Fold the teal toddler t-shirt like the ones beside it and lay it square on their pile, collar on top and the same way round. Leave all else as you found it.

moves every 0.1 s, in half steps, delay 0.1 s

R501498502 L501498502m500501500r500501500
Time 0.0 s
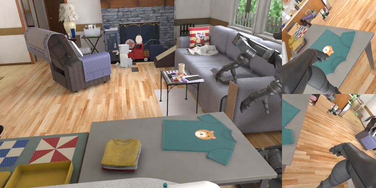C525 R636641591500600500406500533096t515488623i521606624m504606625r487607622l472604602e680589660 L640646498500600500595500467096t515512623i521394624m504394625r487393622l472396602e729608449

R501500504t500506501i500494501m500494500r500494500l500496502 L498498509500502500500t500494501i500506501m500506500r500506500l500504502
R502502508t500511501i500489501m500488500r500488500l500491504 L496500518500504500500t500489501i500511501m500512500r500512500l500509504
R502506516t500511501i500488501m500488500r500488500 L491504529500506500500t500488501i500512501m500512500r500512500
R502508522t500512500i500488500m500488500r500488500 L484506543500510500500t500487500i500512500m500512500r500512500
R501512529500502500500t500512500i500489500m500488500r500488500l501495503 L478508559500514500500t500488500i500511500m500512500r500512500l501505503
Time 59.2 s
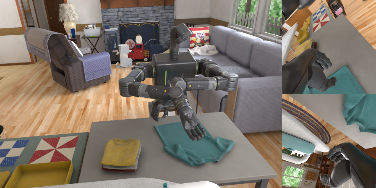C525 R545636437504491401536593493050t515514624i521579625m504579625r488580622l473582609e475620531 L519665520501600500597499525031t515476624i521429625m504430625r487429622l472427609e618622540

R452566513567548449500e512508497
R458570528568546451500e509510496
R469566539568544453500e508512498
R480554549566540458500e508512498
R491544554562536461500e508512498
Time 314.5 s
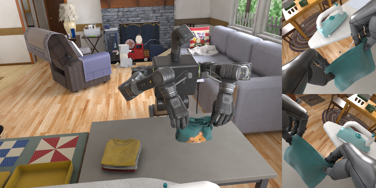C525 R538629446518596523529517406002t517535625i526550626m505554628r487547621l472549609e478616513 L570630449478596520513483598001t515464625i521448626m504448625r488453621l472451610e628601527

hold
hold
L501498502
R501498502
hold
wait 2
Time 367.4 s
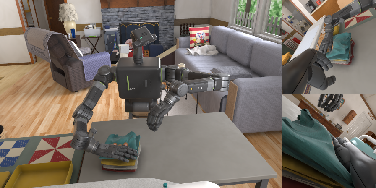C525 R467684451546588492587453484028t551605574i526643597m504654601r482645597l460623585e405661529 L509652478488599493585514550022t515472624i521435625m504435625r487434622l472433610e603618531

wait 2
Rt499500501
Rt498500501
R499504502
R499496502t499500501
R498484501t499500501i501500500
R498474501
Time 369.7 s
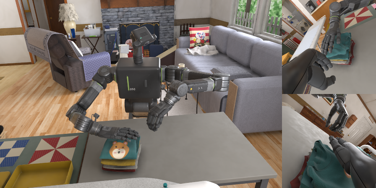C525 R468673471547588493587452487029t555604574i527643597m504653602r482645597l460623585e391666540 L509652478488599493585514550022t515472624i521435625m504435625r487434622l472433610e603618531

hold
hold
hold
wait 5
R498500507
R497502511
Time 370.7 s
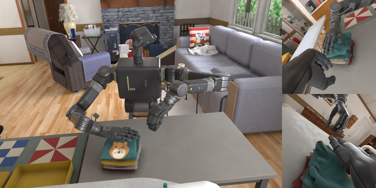C525 R469673471547588493587452487029t556604574i527643597m504653602r482645597l460623585e391666540 L509652478488599493585514550022t515472624i521435625m504435625r487434622l472433610e603618531

R497504511501498502500
R496504509
R496504509
R497504511498500501500
R498506509
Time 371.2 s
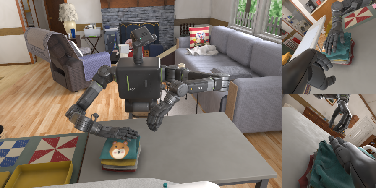C525 R468675474546588494588453488029t556604574i527643597m504653602r482645597l460623585e389667542 L509652478488599493585514550022t515472624i521435625m504435625r487434622l472433610e603618531

R500508508
R502510506
R501510504
R501508504
R503508503
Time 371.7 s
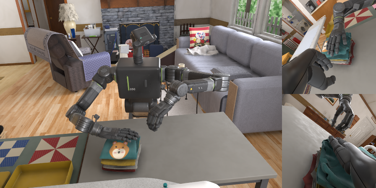C525 R468677475546588493588453488029t556604574i527643597m504653602r482645597l460623585e389668543 L509652478488599493585514550022t515472624i521435625m504435625r487434622l472433610e603618531

R503510503
R502510501
R504508501
R504508501
R504508501
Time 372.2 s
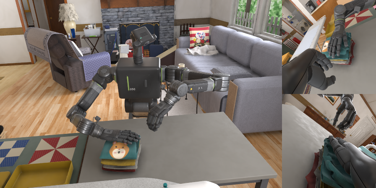C525 R469681475546588494588453488029t556604574i527643597m504653602r482645597l460623585e390670543 L509652478488599493585514550022t515472624i521435625m504435625r487434622l472433610e603618531

R502506501
R502506501
R501508502
R501508502
R501508502
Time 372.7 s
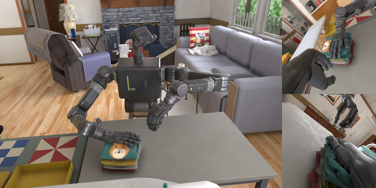C525 R470683475546588493588453488029t556604574i527643597m504653602r482645597l460623585e391671544 L509652478488599493585514550022t515472624i521435625m504435625r487434622l472433610e603618531

R502508501
R502508501
R501508502
R501508502i499500500
R501506502l501500501
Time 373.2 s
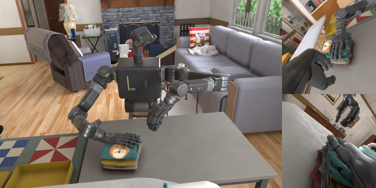C525 R470685475547588493587453488029t556604574i527644596m504653602r482645597l460623584e391672544 L509652478488599493585514550022t515472624i521435625m504435625r487434622l472433610e603618531

hold
R499498502
Rt500500501
hold
Rl500499501
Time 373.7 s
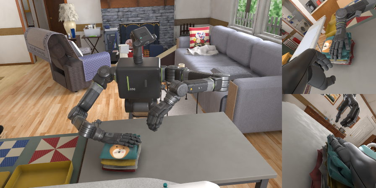C525 R470685475547588493587453488030t556604574i526644596m504653602r482645597l460623585e391672544 L509652478488599493585514550022t515472624i521435625m504435625r487434622l472433610e603618531

Ri501499501
hold
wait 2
R499504502501498502500
R499506502
R501508502
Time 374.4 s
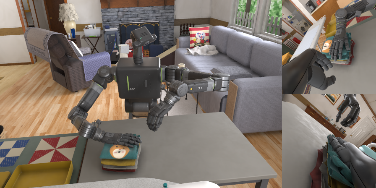C525 R470685475546588493588453489029t556604575i527643597m504653602r482645597l460623585e392671544 L509652478488599493585514550022t515472624i521435625m504435625r487434622l472433610e603618531

Ri500500501
R499508502
Rm501500500
R499510502i500500499
Ri500501499
Rr501499501
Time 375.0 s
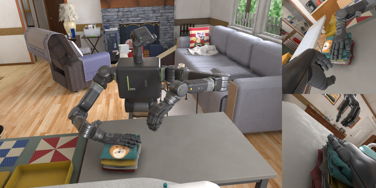C525 R470685475547588493588453489030t556604574i527644596m505653602r482645597l460623585e392672544 L509652478488599493585514550022t515472624i521435625m504435625r487434622l472433610e603618531

Ri500501498
Rl500498502
hold
Rm499500501
Ri500501498
R499508502i500501497
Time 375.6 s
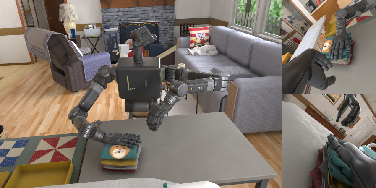C525 R470685475547588493588453489030t556604574i527644596m504654601r483645598l460623585e392672544 L509652478488599493585514550022t515472624i521435625m504435625r487434622l472433610e603618531

R499502502i500501497r499500500
R499492502i500502496
R501478502i500503494m500499500l501499502
R501464502i501504493
R499450502i501503495l501500500
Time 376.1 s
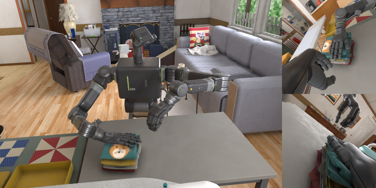C525 R470682475546589494588454489030t556604575i526645596m504652604r482645597l460622586e391670543 L509652478488599493585514550022t515472624i521435625m504435625r487434622l472433610e603618531

R494444502501502502500i500501499m500499500l500501499
R487444499502504506500m500499500
R476448496502504508500i500500499m500504495
R467450494503506512500i500499500
R459450494504508515500i500498502
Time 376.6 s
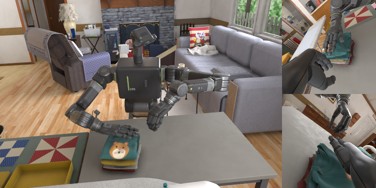C525 R466669474542591494590458486028t556604575i527645595m504649608r482645597l461623585e388662539 L509652478488599493585514550022t515472624i521435625m504435625r487434622l472433610e603618531

R455450495503510518500
R453452496503510520500
R456454497505510519500m500499500
R460452498505510517500m500503496
R461452500504512515500
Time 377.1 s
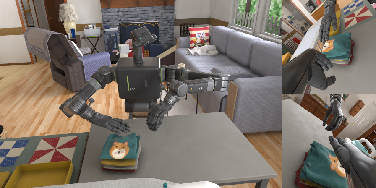C525 R454656472525597494594474476027t556604575i527644597m504648608r482645598l461623585e383650537 L509652478488599493585514550022t515472624i521435625m504435625r487434622l472433610e603618531

R461452502506514515500
R464454505506514517500e486452495
R466456505505514517500
R470462504504512514500
R476470504505510511500m500499500
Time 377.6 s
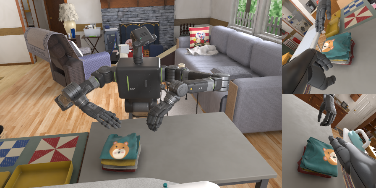C525 R443645472510599497593490464028t556604575i527644597m504650606r482645598l461623585e380639536 L509652478488599493585514550022t515472624i521435625m504435625r487434622l472433610e603618531

R483478505504508507500m500503496
R488486503502504506500
R495492503
hold
R501498502
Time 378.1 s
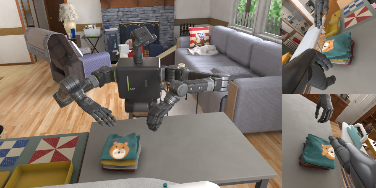C525 R440641473504600499591496459028t556604575i527644597m504650607r482645598l461623585e380636535 L509652478488599493585514550022t515472624i521435625m504435625r487434622l472433610e603618531

hold
R499498504500502500500 L501496504t500504500i500496500m500496500r500495500l500495499
R496496509 L504494507t500510500i500490500m500490500r500490500l500490500
R490492517500504500500 L508488514501498498500t500515500i500485500m500485500r500489500l501487500
R484486527501506502500 L514482523503496495500t500517500i500483500m500483500r500487500l500483500
R480482536501508502500 L518476528503494495500t500518500i500483500m500483500r500485500l501486499
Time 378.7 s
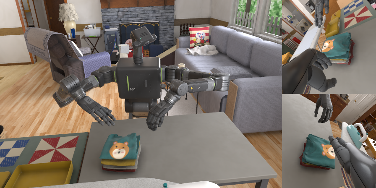C525 R438640475504600499590496457028t556604575i527644597m504650606r482645598l461623585e377635537 L510651480489599494585512551047t515484624i521422625m504422625r487423622l473420610e605616532

R478478541501510502500 L521474532503494495500t500518500i500483500m500483500r500483500l500488497
R476480541501510502500 L521474534503494495500t500517500i500485500m500483500r500480500l500490496
R475480540501510502500 L523474533504494493500t500514498i500490499m500486500r500483500l499487494
R477480539502510501500 L523472531504494493500t500508499i500493499l500492496
R476478541502510501500 L521472534505494495500r500496499l500495497
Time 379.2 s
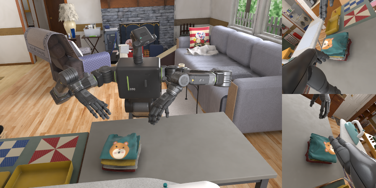C525 R432635486502600499586498449028t556604575i527644597m504650606r482645598l461623585e370634545 L516644488495600496582507557096t515510623i521398625m504396625r487395622l472399604e608613538

R478480541501510502500 L521474532505494495500i500497499
R477480539501510502500 L521474532505496495500
R480482534502508501500 L520476528503496495500
R486486526502506501500 L514482521501496496500
R492490517 L508490514501498498500
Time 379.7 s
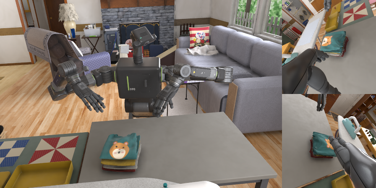C525 R426630495500600500581500441028t556604575i527644597m504650606r482645598l461623585e365631551 L522638496499600499579501561096t515512623i521394624m504394625r487393621l473398604e611611542

R496496507 L504494507
L502496501
hold
hold
hold
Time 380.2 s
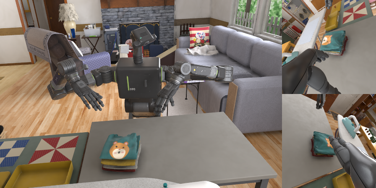C525 R425630497500600500581500441028t556604575i527644597m504650606r482645598l461623585e364631552 L523637497500600500579500561096t515512623i521394624m504394625r487393621l473398604e611610542

hold
hold
hold
hold
hold
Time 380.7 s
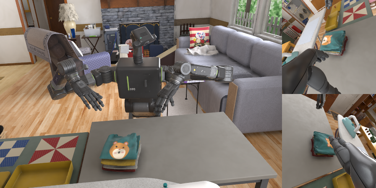C525 R425630497500600500581500441028t556604575i527644597m504650606r482645598l461623585e364631552 L523637497500600500579500561096t515512623i521394624m504394625r487393621l473398604e611610542

hold
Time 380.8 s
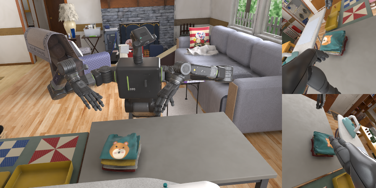C525 R425630497500600500581500441028t556604575i527644597m504650606r482645598l461623585e364631552 L523637497500600500579500561096t515512623i521394624m504394625r487393621l473398604e611610542

hold
hold
hold
hold
hold
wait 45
done
